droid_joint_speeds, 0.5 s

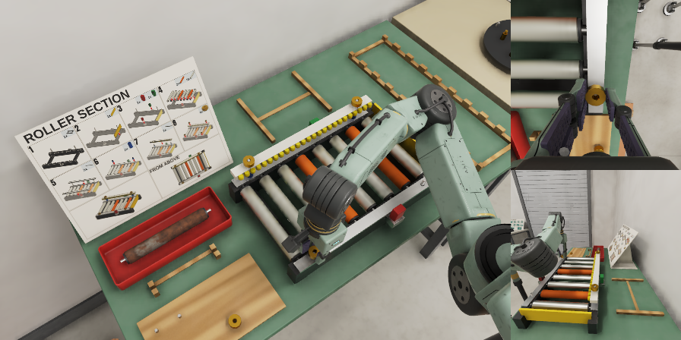R joints 29 97 -64 133 113 -103 -162, 474 197 951, 0 0 -100, -100 -1 0, 26. Torso joints 620. Base. Camera 236 486 1815, 46 -29 -84, -55 -84 -2

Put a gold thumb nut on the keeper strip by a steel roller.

[0.00, 0.00, -0.03, 0.02, -0.03, 0.02, 0.11, 0.87, 0.000, 0.000, 0.000, 0.000]
